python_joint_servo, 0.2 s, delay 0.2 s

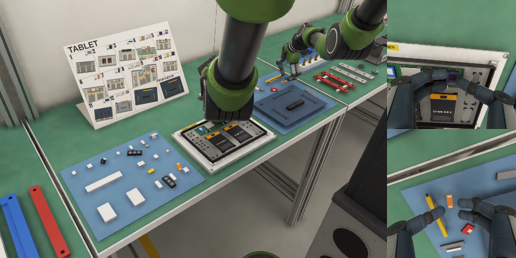R joints 39 21 56 25 -43 140, 537 -545 25, -1 0 -100, -98 20 1, 20, tips 0 -19 130, 12 18 131, -12 18 131. L joints -35 19 58 39 -58 109, 474 -131 21, 0 0 -100, 0 -100 0, 12, tips 0 15 129, 12 -14 130, -12 -14 131. Torso joints 814. Base. Camera -180 516 722, 61 -47 -64, -60 -80 2
right.servo_j([0.674, 0.369, 0.969, 0.435, -0.750, 2.442])
right.gripper.move(0.020)
right.move_thumb(0.000, -0.019, 0.130)
right.move_index(0.012, 0.018, 0.131)
right.move_middle(-0.012, 0.018, 0.131)
left.servo_j([-0.617, 0.329, 1.015, 0.677, -1.008, 1.910])
left.gripper.move(0.012)
left.move_thumb(0.000, 0.015, 0.129)
left.move_index(0.012, -0.014, 0.130)
left.move_middle(-0.012, -0.014, 0.131)
torso.move(0.814)
base.move(0.000, 0.000, 0.000)

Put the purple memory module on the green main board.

right.servo_j([0.673, 0.373, 0.962, 0.436, -0.748, 2.441])
right.move_index(0.012, 0.018, 0.130)
right.move_middle(-0.012, 0.017, 0.131)
left.servo_j([-0.617, 0.340, 0.988, 0.683, -0.996, 1.899])
left.gripper.move(0.000)
left.move_thumb(0.000, 0.012, 0.128)
left.move_index(0.012, -0.012, 0.130)
left.move_middle(-0.012, -0.012, 0.130)
